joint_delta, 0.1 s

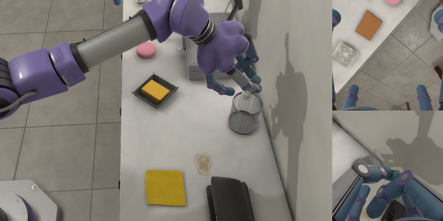R joints 57 -5 46 0 -75 132, 935 -260 1001, 64 -23 -73, -28 -96 6, 19, tips 0 -5 175, -26 0 114, 0 33 185, -68 0 182. L joints 57 -3 60 68 -160 141, 738 224 1023, 0 0 -100, -36 -93 0, 195, tips 0 110 179, 110 0 179, 0 -110 179, -110 0 179. Camera 536 -744 1650, 20 56 -80, 94 -34 0

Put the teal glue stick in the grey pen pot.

R494497499486510500486t500505497i500500499m500489495r500500500
